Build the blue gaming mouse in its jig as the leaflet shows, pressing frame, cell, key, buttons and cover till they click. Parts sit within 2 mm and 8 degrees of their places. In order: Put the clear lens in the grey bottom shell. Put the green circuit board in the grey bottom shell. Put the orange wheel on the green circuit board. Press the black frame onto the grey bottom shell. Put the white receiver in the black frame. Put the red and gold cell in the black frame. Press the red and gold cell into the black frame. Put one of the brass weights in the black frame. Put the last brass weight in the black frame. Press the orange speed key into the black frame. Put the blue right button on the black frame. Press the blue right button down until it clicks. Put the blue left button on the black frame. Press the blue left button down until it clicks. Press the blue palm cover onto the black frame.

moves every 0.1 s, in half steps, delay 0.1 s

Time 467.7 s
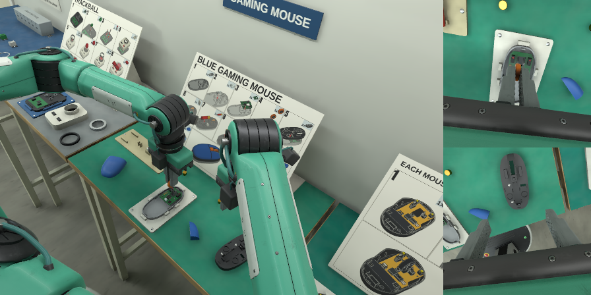C542 R520634342500600500560500420078e527604254 L482656386500600500574500433007e401605433

L498504498
L498502500
hold
hold
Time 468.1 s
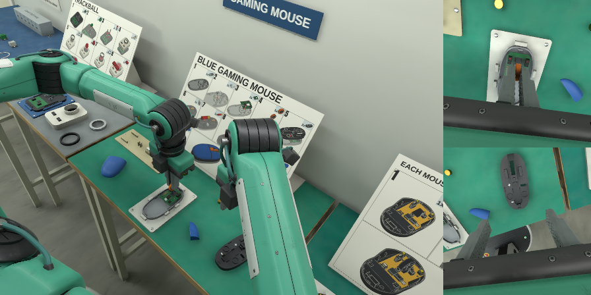C542 R520634343500600500560500420078e527604254 L482657385500600501574500433007e402606432

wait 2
L498498500
L500502500
hold
L502502500
hold
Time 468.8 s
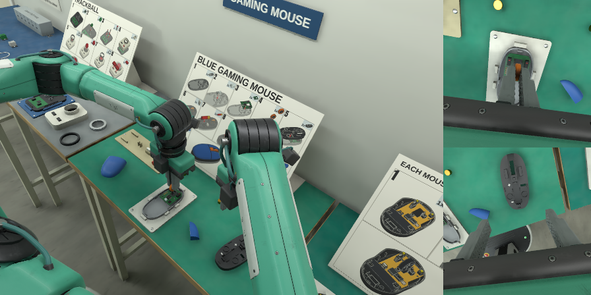C542 R520634343500600500560500420078e527604254 L482658385500600500574500433007e402606432

L498500498
Le503508496
hold
L498498500
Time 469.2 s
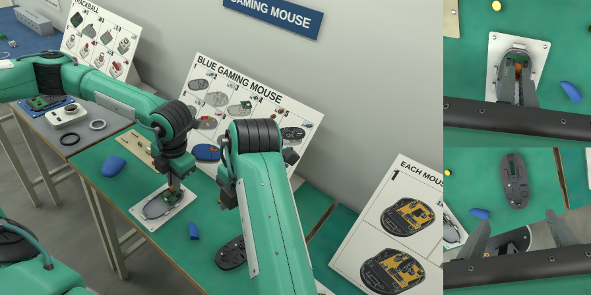C542 R520634343500600500560500420078e527604254 L483658385500600500574500433007e402607432

hold
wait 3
L496500501
L496502501
L496504499
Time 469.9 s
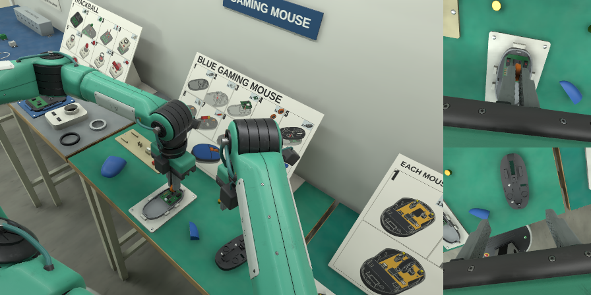C542 R520634343500600500560500420078e527605254 L483658385500600500574500433007e402607432

L496504499
L496504499
L498504500
L498504500
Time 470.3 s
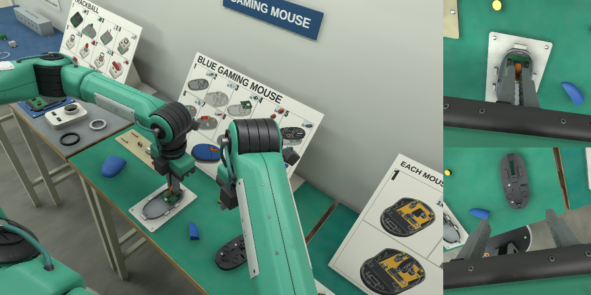C542 R520634343500600500560500420078e527605254 L482659385500600500574500433007e402608432

L498504500
L496502499
hold
hold
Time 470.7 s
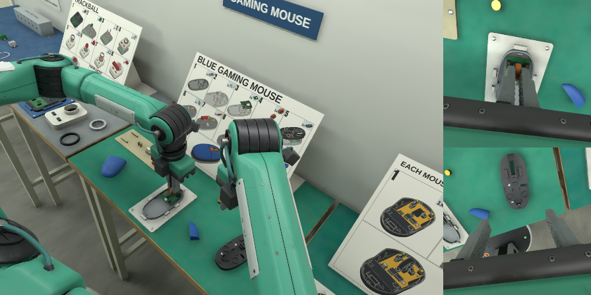C542 R520634343500600500560500420078e527605254 L482661385500600500574500433007e402608432

L498498500
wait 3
L498500500
L498502500
L498504500
L498504500
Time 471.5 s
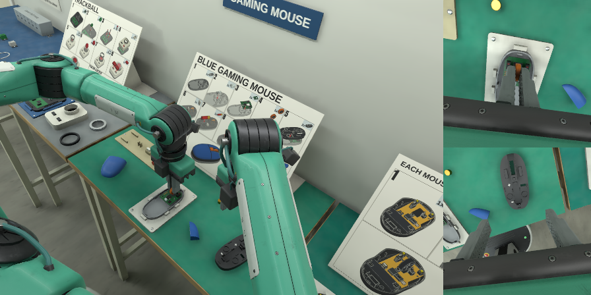C542 R520634343500600500560500420078e527605254 L483661385500600500574500433007e402608432

L498504500
L498504500
L498498500
hold
hold
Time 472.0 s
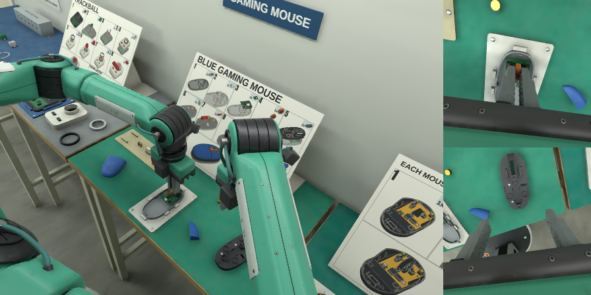C542 R520634342500600500560500420078e527605254 L483662385500600500574500433007e402609432

hold
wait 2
L496498499500500500513
hold
hold
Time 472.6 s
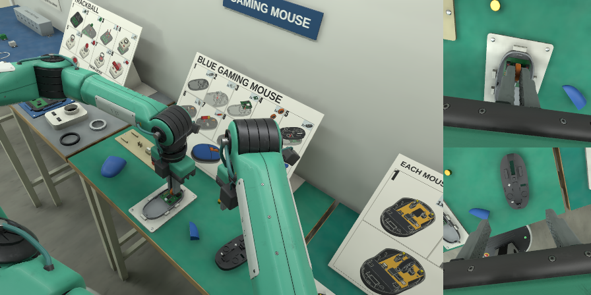C542 R520634343500600500560500420078e527605254 L483662385500600500574500433017e402609432

L498498500
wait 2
L498494500
L498488500
L498480500
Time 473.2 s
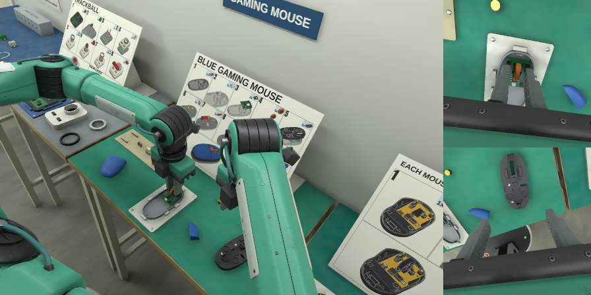C542 R520634343500600500560500420078e527605254 L483661385500600500574500433020e402609432

L493474503500500500503
L482474521
L470480541
L462490558
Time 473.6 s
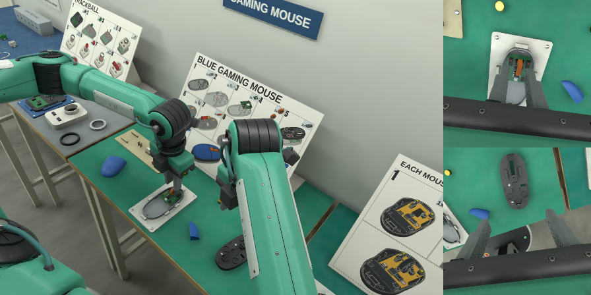C542 R521634342500600500560500420078e527605254 L481657387500600501574500433023e401606433

L461496566
L458500567
L458502569500500500503
L460506570
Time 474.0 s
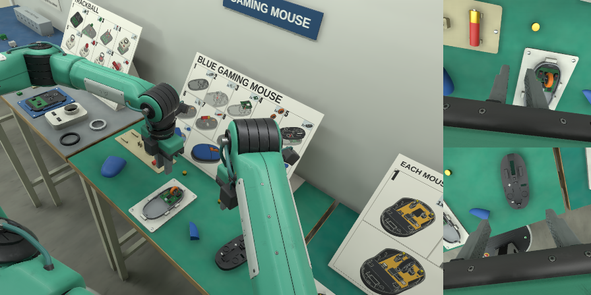C542 R520634343500600500560500420078e527605254 L474656400500600500574500433023e391605442

L461508572
L461508574
L461510572
L466512557
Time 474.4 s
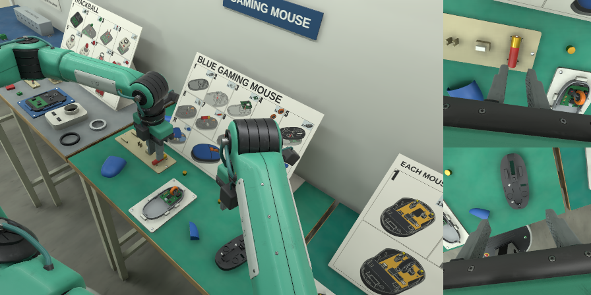C542 R520634343500600500560500420078e527605254 L467658413500600500574500433026e379606449

L474516538
L479516524
L482516519
L488514510
